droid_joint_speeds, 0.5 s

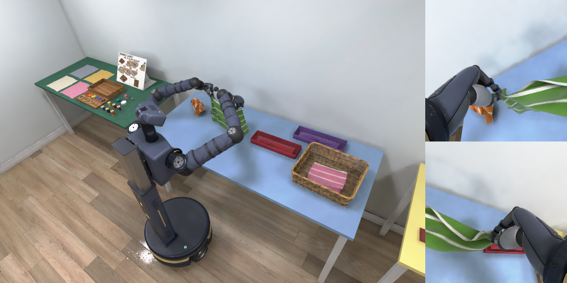R joints 118 34 -97 90 74 -78 72, 636 -142 289, 14 7 -99, 97 -21 12, 0, tips 14 38 125, 17 52 126, 7 44 67, -10 42 60, -21 41 54. L joints 103 29 -78 86 59 -88 68, 660 121 275, 16 -5 -99, -96 -22 -15, 0, tips 12 -41 125, 19 -51 126, 7 -45 62, -10 -43 56, -22 -42 51. Torso joints 578. Base. Camera -433 -1072 1336, 48 55 -69, 68 -72 -10

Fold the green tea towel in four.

[-0.05, -0.24, 0.04, -0.43, -0.04, 0.08, -0.21, 1.00, -0.002, -0.002, 0.002, 0.000, 0.000, 0.000, 0.000, 0.000, 0.000, 0.000, 0.000, 0.000, 0.000, 0.000, 0.000, 0.07, 0.12, 0.03, 0.05, -0.05, -0.16, 0.09, 1.00, 0.000, 0.000, 0.000, 0.000, 0.000, 0.000, 0.000, 0.000, 0.000, 0.000, 0.000, 0.000, 0.000, 0.000, 0.000, 0.000, 0.000, 0.000, 0.000]
